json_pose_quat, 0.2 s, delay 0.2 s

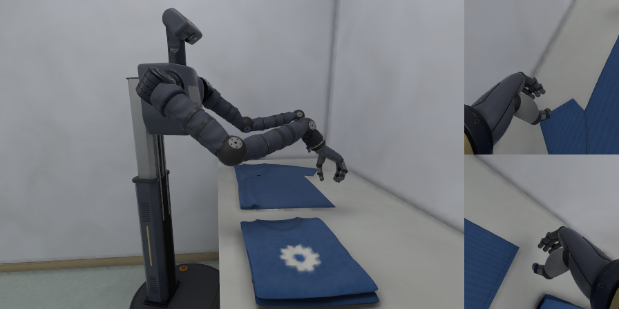R 661 -42 140, 0 0 -100, 99 17 0, 36, tips 15 21 124, 21 73 126, 4 72 125, -13 73 122, -28 75 109. L 660 440 140, 0 0 -100, -94 33 0, 36, tips 15 -21 124, 21 -72 126, 4 -73 125, -12 -73 122, -27 -75 109. Base. Camera 483 -986 447, -20 95 -23, 98 21 -2
{"right": {"position": [0.661, -0.042, 0.140], "rotation": [0.002, -0.644, -0.765, 0.001], "gripper": 0.036, "thumb": [0.015, 0.021, 0.124], "index": [0.021, 0.073, 0.126], "middle": [0.004, 0.072, 0.125], "ring": [-0.013, 0.073, 0.122], "little": [-0.028, 0.075, 0.109]}, "left": {"position": [0.660, 0.440, 0.140], "rotation": [0.000, 0.577, -0.817, 0.003], "gripper": 0.036, "thumb": [0.015, -0.021, 0.124], "index": [0.021, -0.072, 0.126], "middle": [0.004, -0.073, 0.125], "ring": [-0.012, -0.073, 0.122], "little": [-0.027, -0.075, 0.109]}, "base": [0.000, 0.000, 0.000]}

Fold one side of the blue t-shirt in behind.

{"right": {"position": [0.667, 0.006, 0.139], "rotation": [-0.001, -0.624, -0.782, 0.001], "middle": [0.004, 0.073, 0.125], "ring": [-0.012, 0.073, 0.122]}, "left": {"position": [0.660, 0.486, 0.139], "rotation": [-0.001, 0.588, -0.809, 0.001], "ring": [-0.012, -0.072, 0.122]}}
